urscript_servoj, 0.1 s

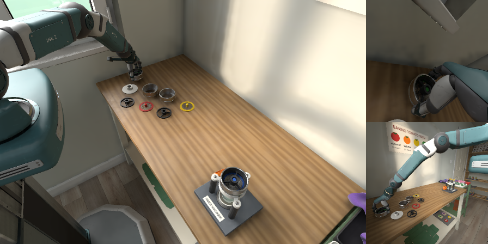R joints -55 90 46 7 0, 467 602 34, 0 0 -100, 58 82 0, 76, tips 15 3 124, 21 93 125, 4 94 125. Torso joints 823. Camera 259 -436 718, 30 62 -72, 90 -43 0
servoj([-0.9552, 1.5684, 0.8025, 0.1246, 0.0003])
rq_move(54)
set_thumb([0.015, 0.003, 0.124])
set_index([0.021, 0.093, 0.125])
set_middle([0.004, 0.094, 0.125])
set_torso([0.823])

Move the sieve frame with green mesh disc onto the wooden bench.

servoj([-0.9545, 1.5738, 0.7987, 0.1231, -0.0003])
rq_move(95)
set_thumb([0.016, 0.015, 0.124])
set_index([0.020, 0.085, 0.126])
set_middle([0.005, 0.090, 0.125])
